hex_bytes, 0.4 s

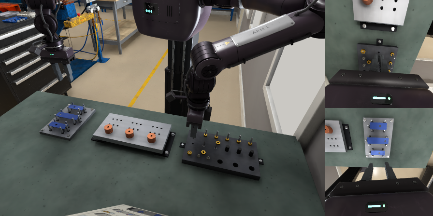R -388 388 697, 0 100 0, -99 0 16, 34. L 109 494 493, 0 100 0, 27 0 96, 5. Base. Camera 571, 0 61 79, 100 0 0

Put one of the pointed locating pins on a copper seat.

800800800800800800B039317D5686800800800FF0800800800
